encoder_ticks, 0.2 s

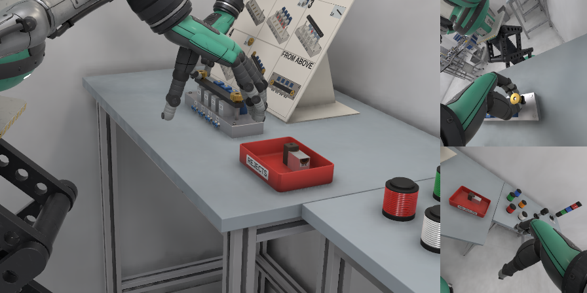R joints 85 73 -65 142 -115 80 -121, 410 -171 186, 0 0 -100, 99 17 0, 96, tips 15 -12 123, 21 106 124, 4 106 125, -13 107 122, -28 104 102. L joints 114 76 -118 85 124 -100 -128, 386 424 81, 0 0 -100, 70 71 0, 19, tips 16 -30 124, 24 -65 125, 7 -64 125, -10 -43 56, -22 -42 51. Torso joints 218. Camera 410 -1021 466, 1 93 -36, 100 -1 2
3017,2881,1305,3665,742,2962,669,96,15,-12,123,21,106,124,4,106,125,-13,107,122,-28,104,102,3351,2918,701,3015,3459,905,587,19,16,-30,124,24,-65,125,7,-64,125,-10,-43,56,-22,-42,51,218

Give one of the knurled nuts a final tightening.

3017,2881,1305,3666,742,2963,670,96,15,-12,123,21,106,124,4,106,125,-13,107,122,-28,104,102,3351,2915,703,3015,3450,891,566,4,16,-68,105,21,-42,117,6,-46,116,-10,-43,56,-21,-42,51,218
